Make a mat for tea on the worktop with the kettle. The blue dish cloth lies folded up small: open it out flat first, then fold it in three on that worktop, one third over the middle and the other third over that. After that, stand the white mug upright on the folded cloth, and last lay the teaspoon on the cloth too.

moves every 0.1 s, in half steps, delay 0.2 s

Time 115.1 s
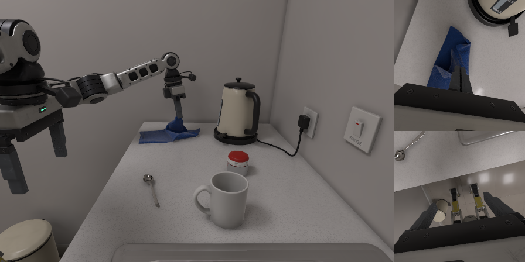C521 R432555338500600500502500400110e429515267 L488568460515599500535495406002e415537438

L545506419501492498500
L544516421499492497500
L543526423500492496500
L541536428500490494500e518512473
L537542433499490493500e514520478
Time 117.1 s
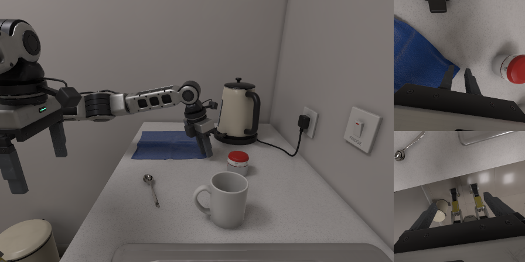C521 R433556338500600500502500400110e429515267 L513586417527596504552489415026e427546419

L502452496
L503472499
hold
hold
hold
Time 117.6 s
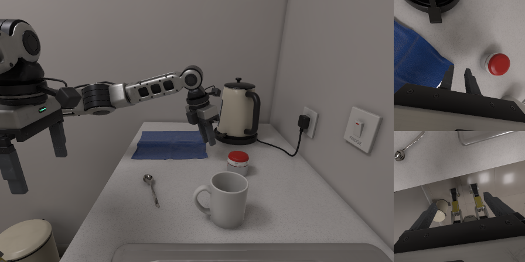C521 R432556338500600500502500400110e429515267 L513575416527596504552489415026e429541416

L470502500500508504500
L435504501501516509503
L410506501502520512500e458532584
L399506498505522515500
L392508500504524517500
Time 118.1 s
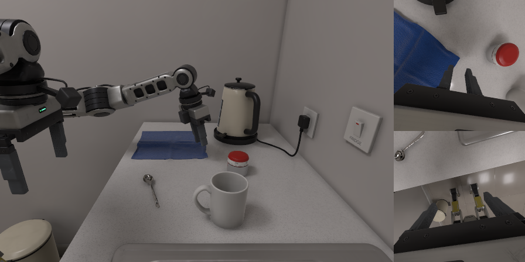C521 R432555338500600500502500400110e429515267 L502576416523597503544492410029e423546428

L392506500504526517500e447512564
L393506501504526517500e443492563
L392506500504524517504e443478558
L392506500501524518500e441478553
L396506500501524518500e447480543
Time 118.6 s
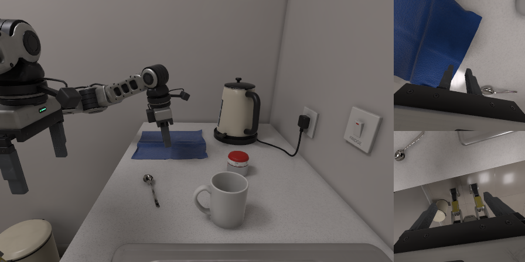C521 R432556338500600500502500400110e429515267 L473577416510599504523502403033e408547446

L415508501503520514500e456488531
L439508500502514512500
L465514500
L485520500
L496514498499502502500
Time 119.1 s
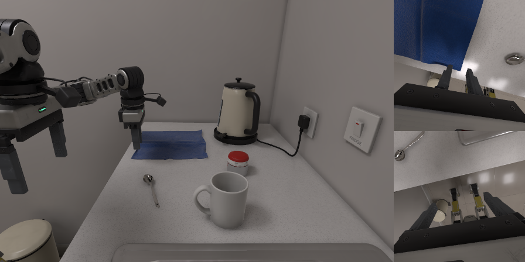C521 R432555338500600500502500400110e429515267 L453580416500600505508505400033e397545454

hold
L500500500500500500500
hold
L500502500
L500512500
L502522501
L501528503
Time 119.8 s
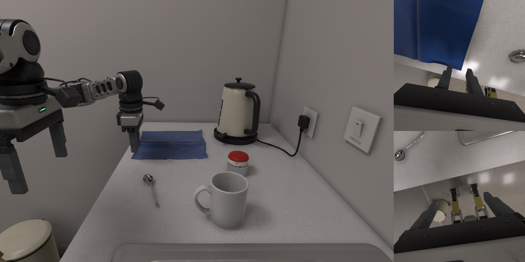C521 R432556338500600500502500400110e429515267 L453582416500600505507505400033e396546454

L501528503
L500528500
L500526500
L500516500
hold
